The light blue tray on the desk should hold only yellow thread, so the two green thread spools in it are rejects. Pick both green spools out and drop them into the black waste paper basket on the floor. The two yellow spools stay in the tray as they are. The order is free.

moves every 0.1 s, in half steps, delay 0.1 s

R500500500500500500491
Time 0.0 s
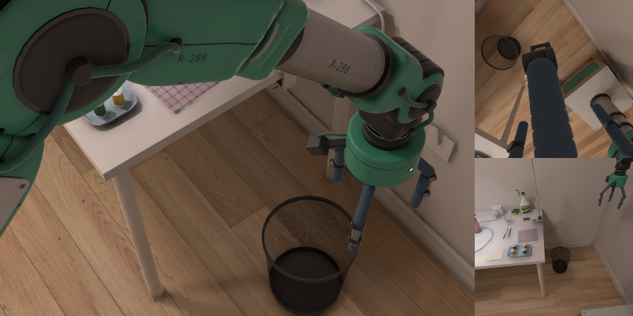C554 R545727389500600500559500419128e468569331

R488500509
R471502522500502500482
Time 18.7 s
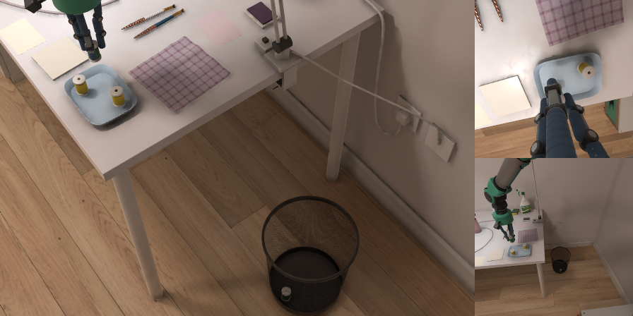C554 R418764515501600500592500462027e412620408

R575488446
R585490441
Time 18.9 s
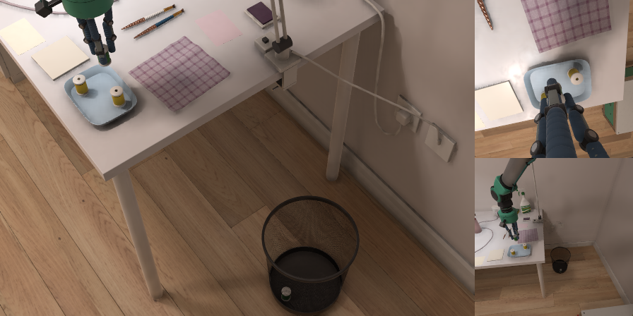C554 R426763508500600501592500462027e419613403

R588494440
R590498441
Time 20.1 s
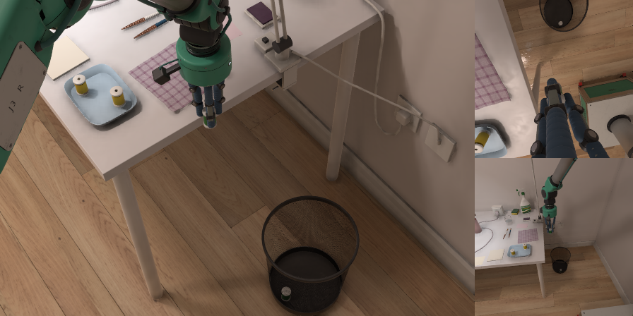C554 R484777473500600501592500462026e452611392

R571574474505500496500
R566580478505500496500
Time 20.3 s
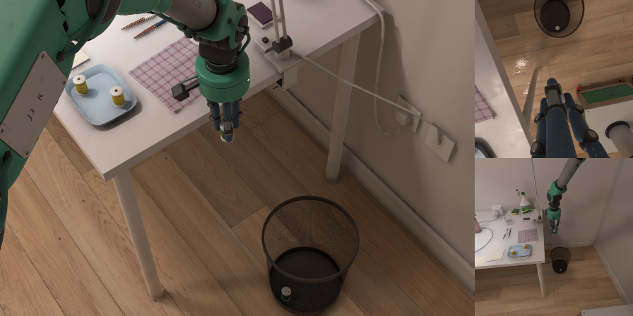C554 R492785470501600502592500462026e457617392

R562586480505502496500
R557590485506500494500
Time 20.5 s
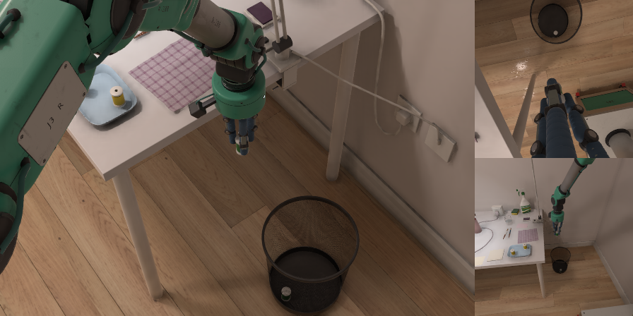C554 R497791468501600503592500462026e460620392

R552590491508500493500
R548594493508500493500
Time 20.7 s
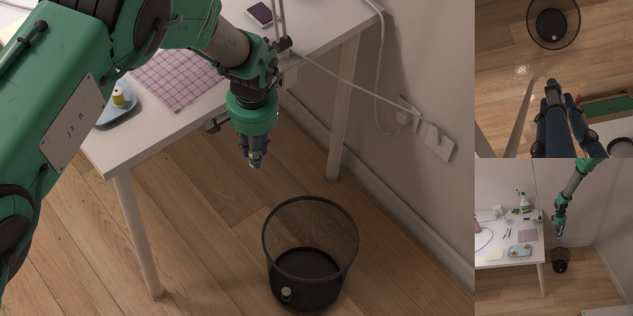C554 R504801467503600504592499462026e465627394

R545598498508500493500
R543600502508500493500
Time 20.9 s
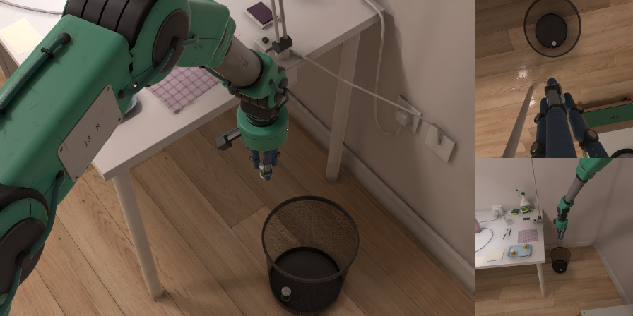C554 R509811466504600507592498461026e469635395

R539598504508500493500
R537598508508500493500
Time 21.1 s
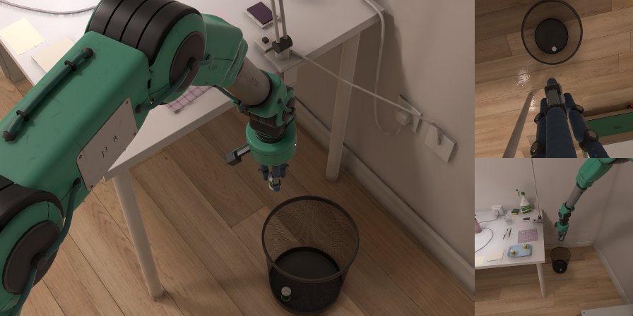C554 R514823466506599509592498461026e472645396

R535600511508500493500
R534602513508500493500
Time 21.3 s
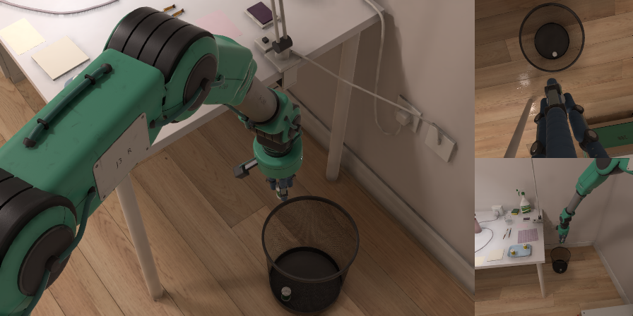C554 R518833466508599511592497461026e475654397

R533602515508500493500
R529600517507500495500e521596512
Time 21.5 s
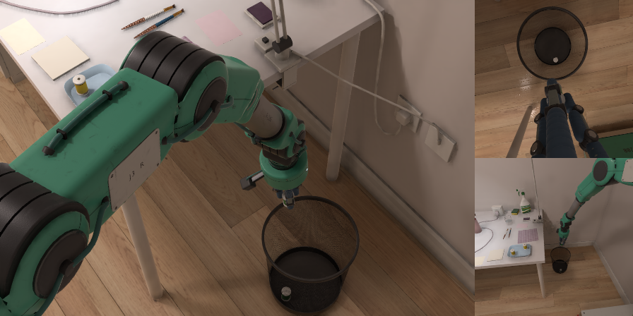C554 R523848468510599514592496461026e478671397

R528600519507500495500
R526604519507500495500
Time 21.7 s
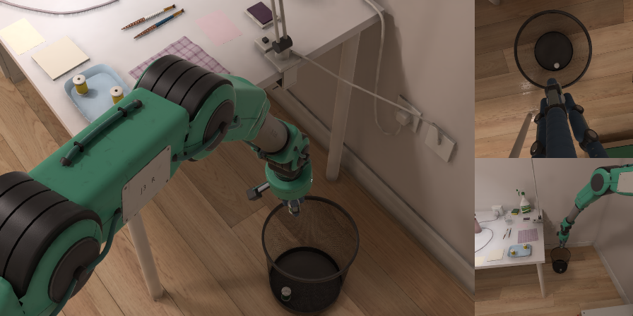C554 R525855469511598515592496461026e479676398

R527602520508500493500
R527600520508500493500
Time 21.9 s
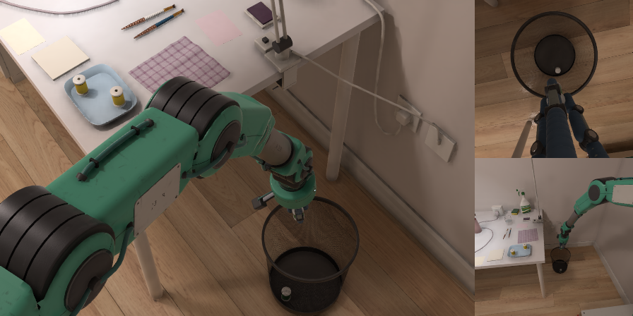C554 R528867471512598517592496461026e481689398

R524598518507500495500
R522586517e489620471
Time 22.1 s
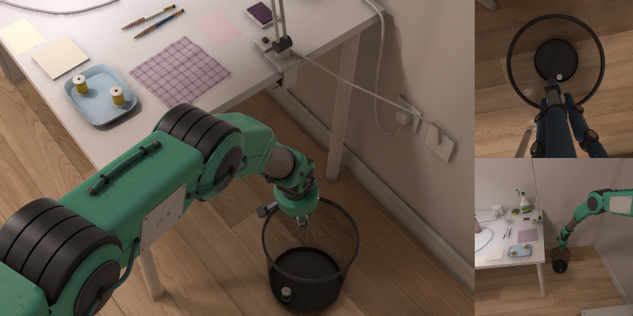C554 R532878473513597519592495461026e481702397

R520572514506500497500e484610468
R515550511
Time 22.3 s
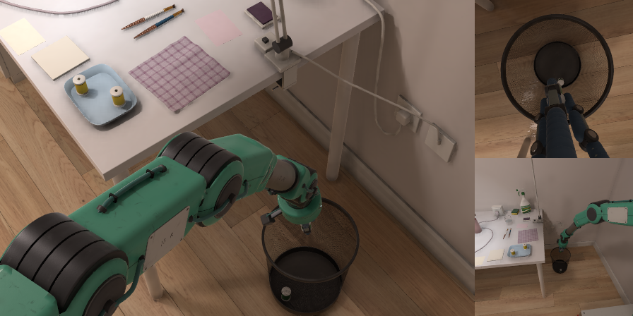C554 R535890475514597520592495461026e479722392

R507536508
R504514509
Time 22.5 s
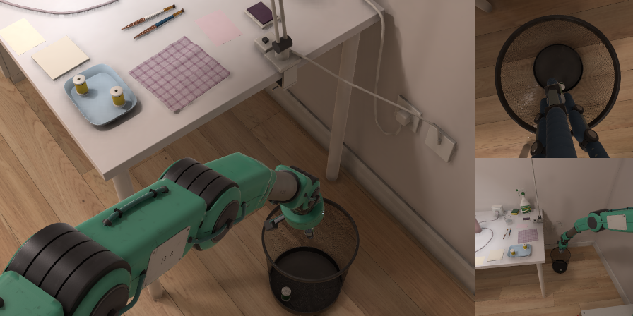C554 R536894476515597521592495461026e479726391

hold
hold
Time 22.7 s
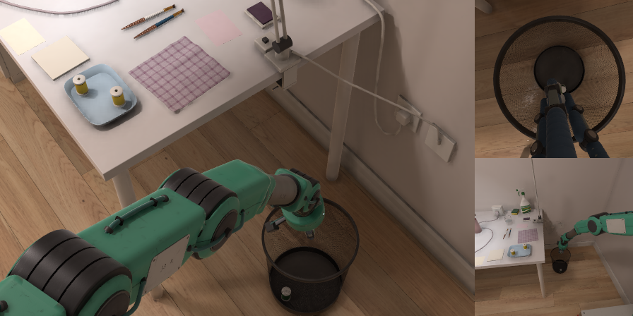C554 R536896477515596522592495461026e478729390

R498500499
hold
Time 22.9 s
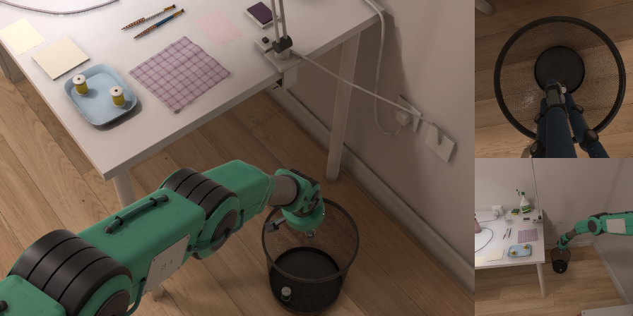C554 R536896477515596522592495461027e478729390

hold
R500500500500500500529
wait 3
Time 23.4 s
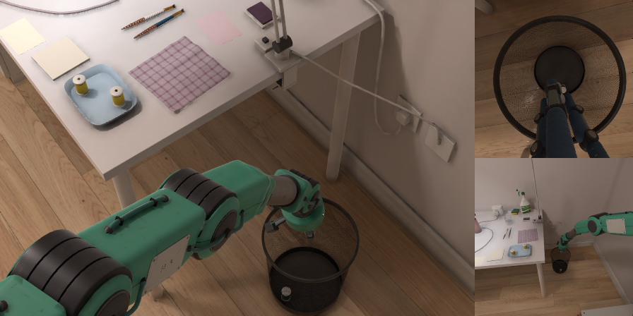C554 R536896477515596522592495461027e478729390

hold
hold
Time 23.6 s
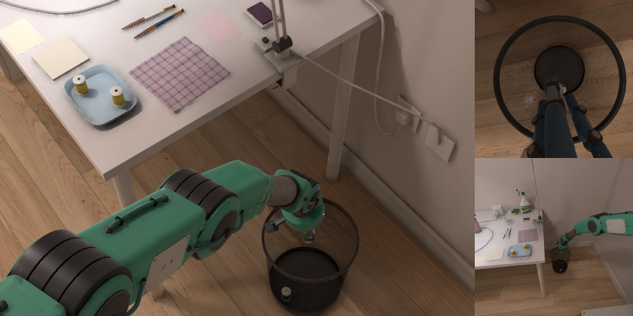C554 R536896477515596522592495461047e478729390

hold
hold
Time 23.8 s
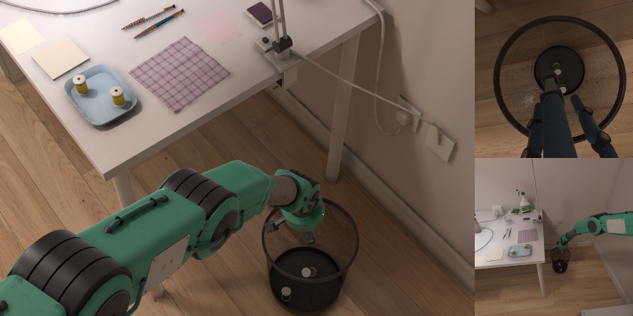C554 R536896477515596522592495461056e478729390

hold
hold
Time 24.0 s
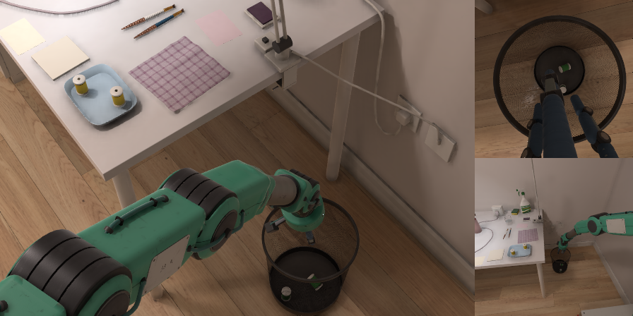C554 R536896477515596522592495461056e478729390

hold
R500474500497500501521
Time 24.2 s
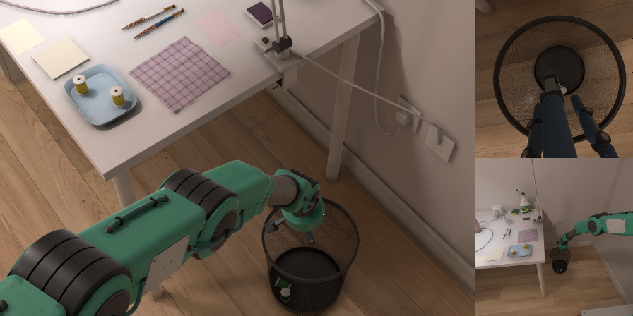C554 R536896477515596522592495461056e478729390

R501448498494500503540
R502418501492500507540
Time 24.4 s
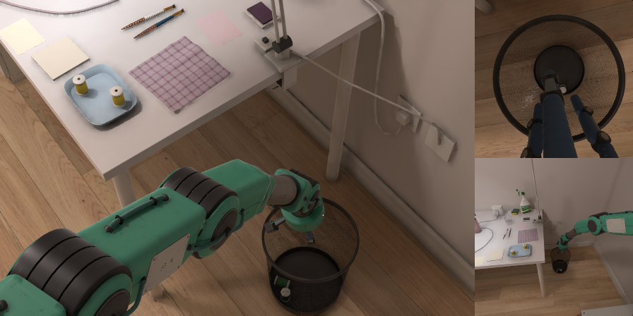C554 R536895476515596522592494461056e478727391

R499406497487500511540
R500394500484502512540
